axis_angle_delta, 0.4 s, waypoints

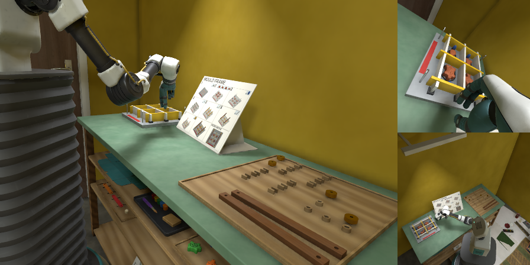R 536 -321 898, 5 -1 -100, 88 47 4, 18, tips 15 30 124, 24 63 125, 6 63 126, -10 40 66, -22 39 59. Base. Camera -680 -752 1126, 94 19 -27, 22 -98 5

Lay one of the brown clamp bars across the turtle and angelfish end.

position: -0.3 -0.4 0.1; rotation: 0.25 -0.94 -0.24 0.1; gripper: 1.8; thumb: 0.0 0.0 0.0; index: 0.0 0.0 0.0; middle: 0.0 0.0 0.0; ring: 0.0 0.0 0.0; little: 0.0 0.0 0.0
base: -5.5 -4.1 -13.9
